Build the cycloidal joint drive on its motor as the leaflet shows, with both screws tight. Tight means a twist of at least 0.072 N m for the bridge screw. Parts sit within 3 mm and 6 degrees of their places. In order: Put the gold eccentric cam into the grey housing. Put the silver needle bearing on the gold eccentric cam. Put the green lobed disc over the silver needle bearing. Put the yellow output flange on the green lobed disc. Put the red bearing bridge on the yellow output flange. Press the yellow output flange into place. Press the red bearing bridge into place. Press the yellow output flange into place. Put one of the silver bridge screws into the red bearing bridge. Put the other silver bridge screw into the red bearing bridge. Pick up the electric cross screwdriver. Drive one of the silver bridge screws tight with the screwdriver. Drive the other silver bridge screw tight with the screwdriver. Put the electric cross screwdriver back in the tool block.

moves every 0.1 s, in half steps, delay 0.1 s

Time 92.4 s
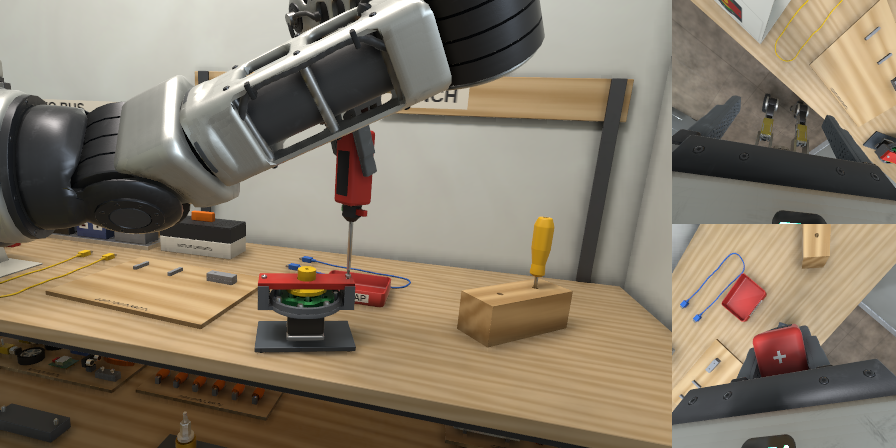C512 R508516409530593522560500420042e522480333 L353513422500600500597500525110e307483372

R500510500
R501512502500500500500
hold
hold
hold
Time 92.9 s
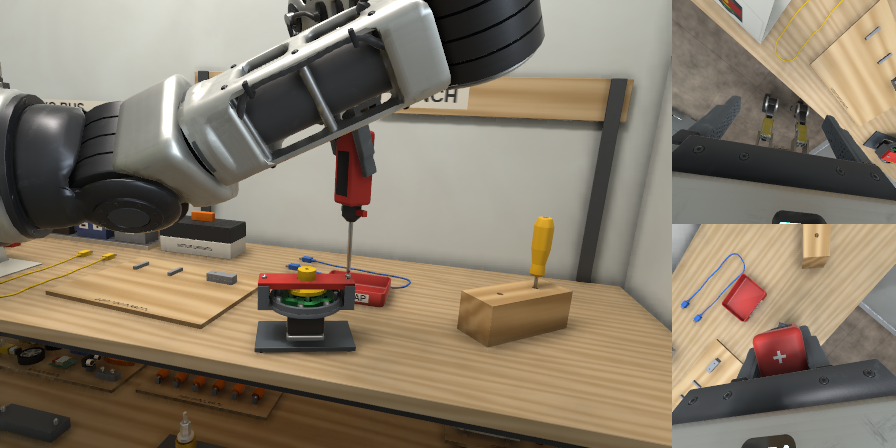C512 R508516409530593523560500420042e522480333 L352513422500600500597500525110e307483372

hold
hold
hold
hold
R503512501
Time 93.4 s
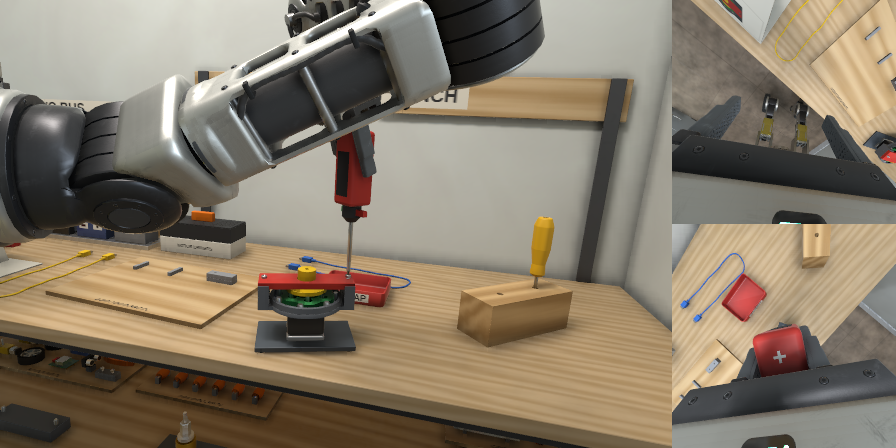C512 R508516409530593523560500420042e522480333 L352513422500600500597500525110e307483372

hold
hold
hold
hold
hold
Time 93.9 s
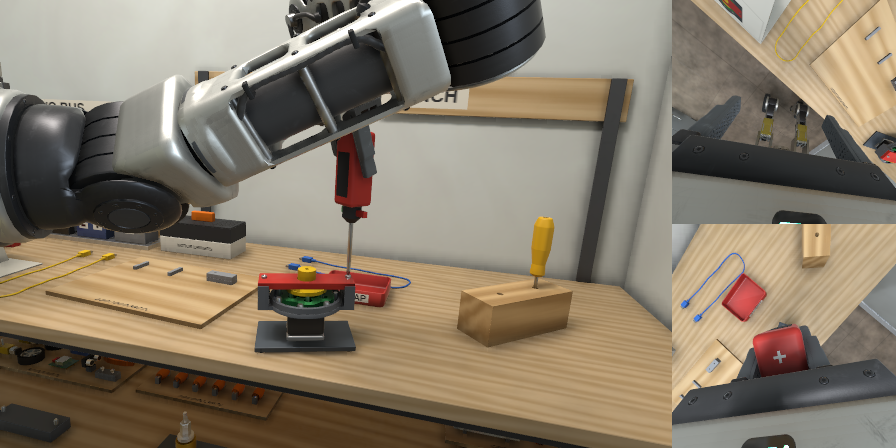C512 R508517409530593523560500420042e522480332 L352513422500600500597500525110e307483372

R501512502
hold
hold
hold
hold
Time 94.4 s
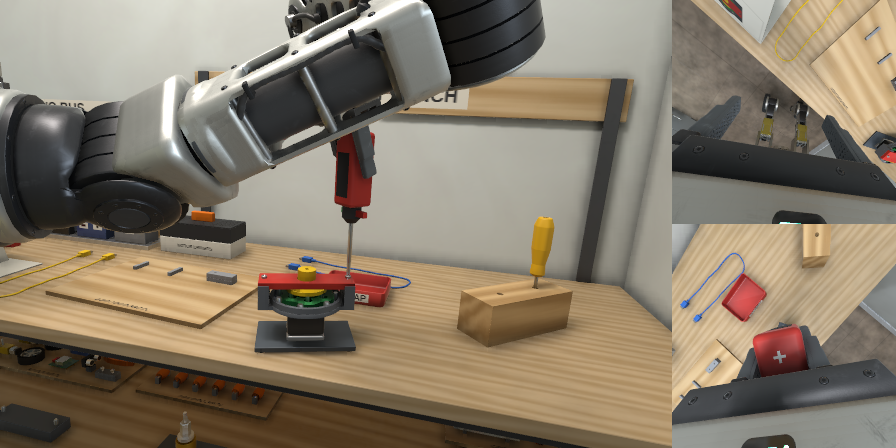C512 R508517409530593523560500420042e522480332 L352513422500600500597500525110e307483372

hold
hold
R500510500
hold
hold
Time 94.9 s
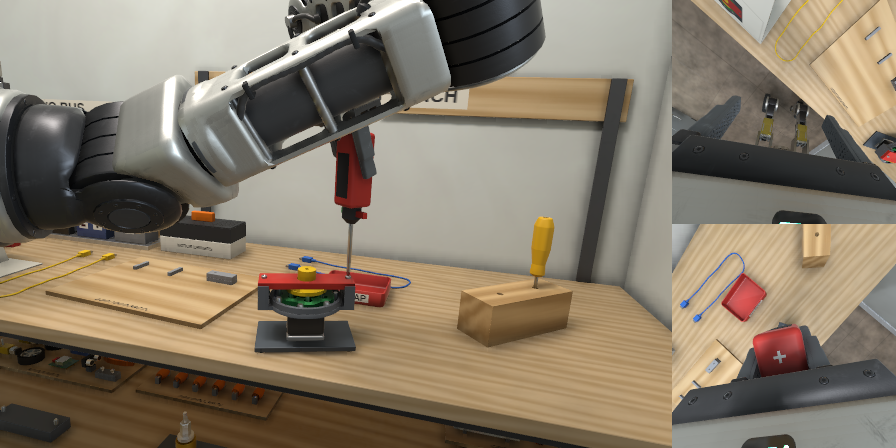C512 R508517409530592523560500420042e522480332 L352513422500600500597500525110e307483372

R501510502
hold
R503510501
hold
hold
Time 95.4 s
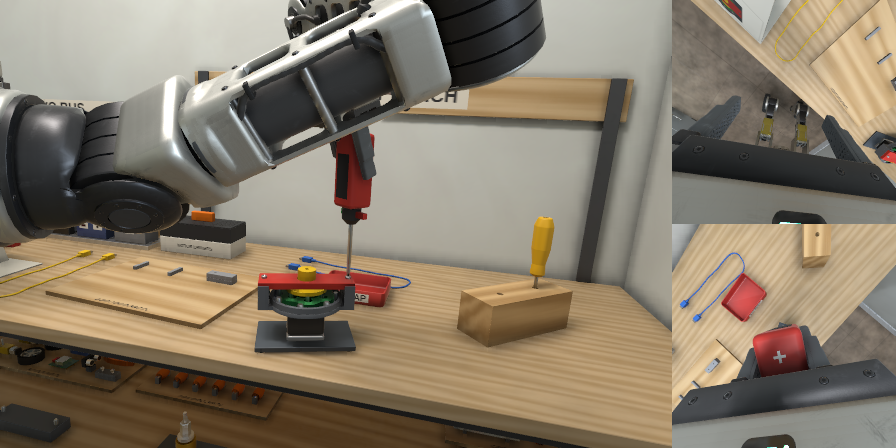C512 R508517409530593523561500421042e522480332 L352513422500600500597500525110e307483372

R501510502
hold
hold
hold
hold
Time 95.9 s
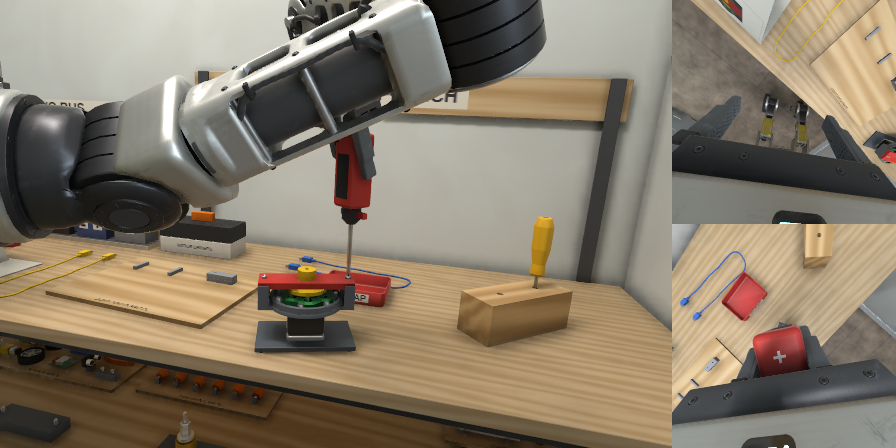C512 R508517409530592524562500422042e522480332 L352513422500600500597500525110e307483372

R503504501
R503500501500502500500
R501500502500494500500
R500498500500484500500
R500498500500478500500
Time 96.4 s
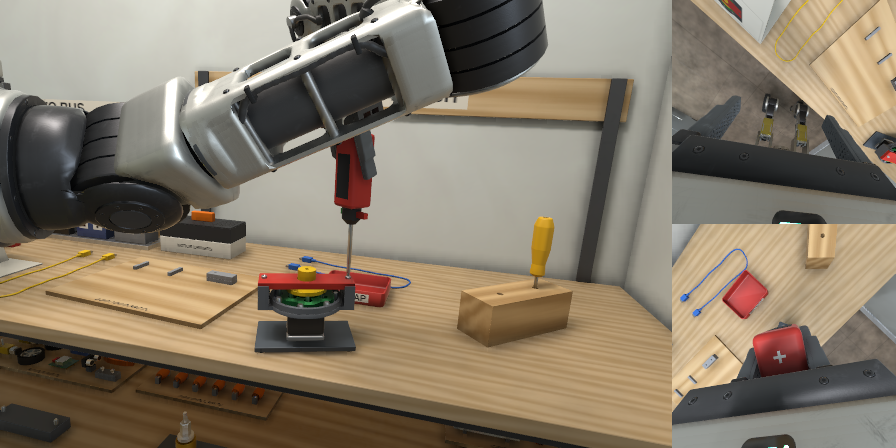C512 R508517409528593525568500427042e522482331 L353513422500600500597500525110e307483372

R500498500500478500500
R500490500500486500500
R500482500
R497476499
R503480501
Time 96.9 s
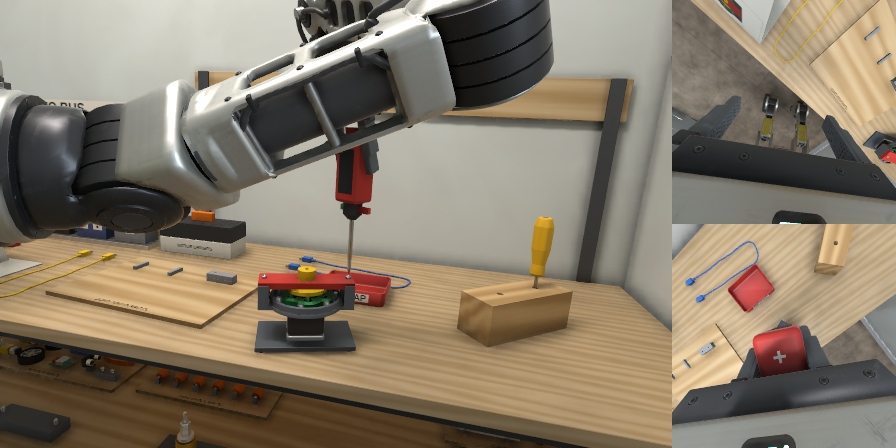C512 R508514409525593528576500435042e523483331 L353513422500600500597500525110e307483372

R525490505500504500500
R548500509500506500500
R569506511502510499500
R585508511502516499500
R592508514500518500500
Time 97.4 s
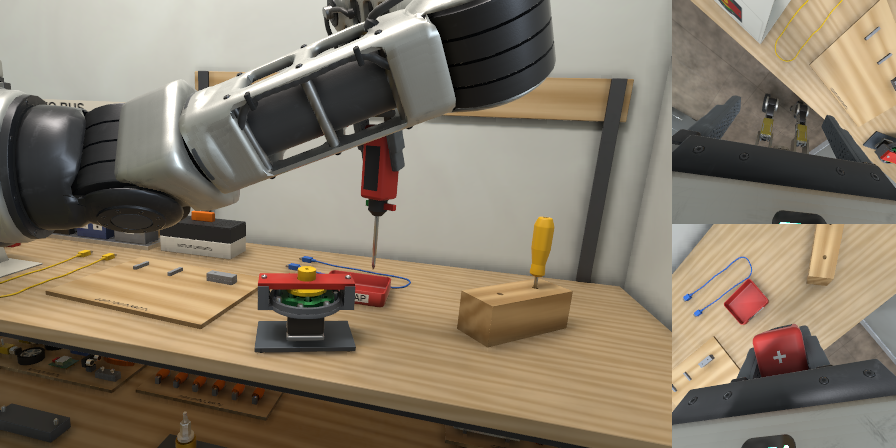C512 R523514412527593527570500429042e523484330 L353513422500600500597500525110e307483372

R594510518499520498500
R595512520499522498500
R595510517502522499500
R594510515502520499500
R594512515499520498500
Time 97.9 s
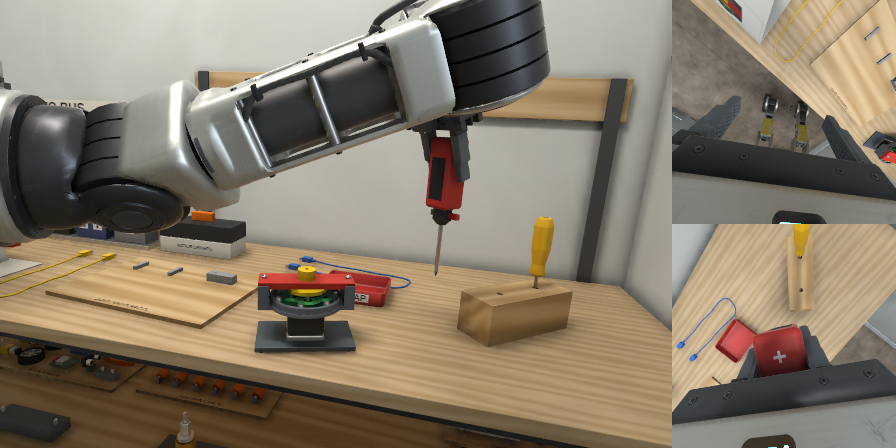C512 R549518416531593521555500416042e524485336 L353513422500600500597500525110e307483372

R593514516499518498500
R587514515502516499500
R571512510502512499500
R551508507501508497500
R527502504
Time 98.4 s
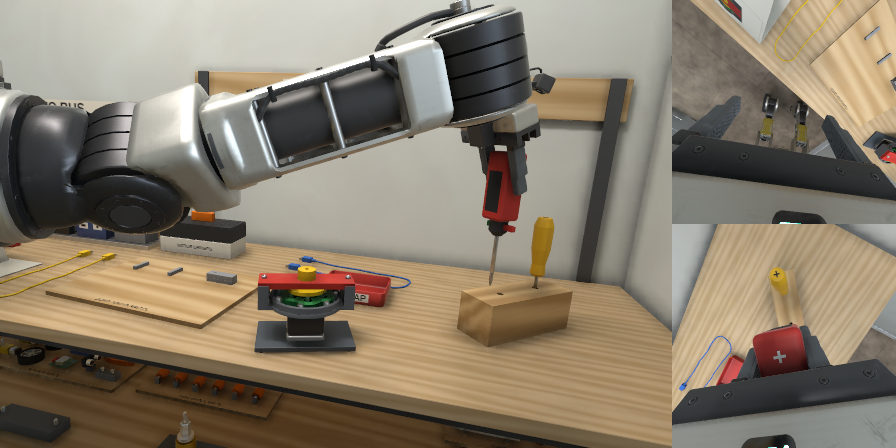C512 R570522419534593516543500410042e526488345 L353513422500600500597500525110e307483372

R508498502500502500500
hold
hold
R502502499
R505508497
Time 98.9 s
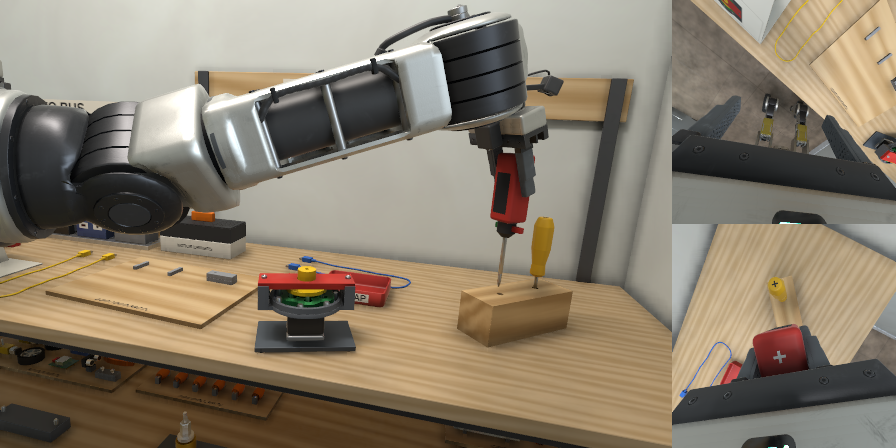C512 R572522420534593516542500409042e526488346 L353513422500600500597500525110e307483372

R505514497
R504520498
R502526499
R500534500
R500540500
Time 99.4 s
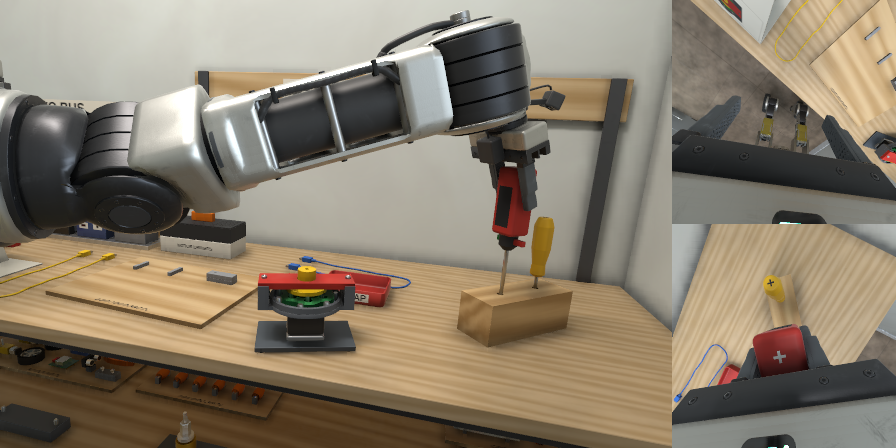C512 R573530420534593516543500409042e526490345 L353513422500600500597500525110e307483372

R501542502
R500540500
R500536500
R501526497
R502518499
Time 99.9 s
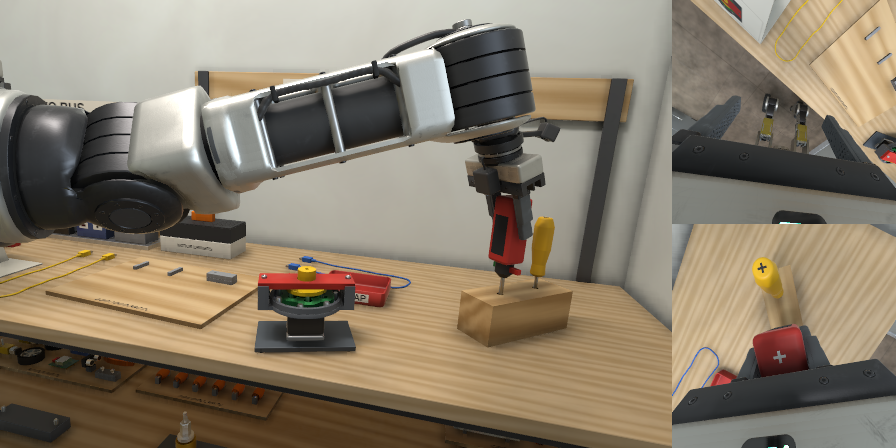C512 R573540420534593516543500409042e527491344 L353513422500600500597500525110e307483372

hold
hold
R500502500
hold
R502504499499500498522
hold
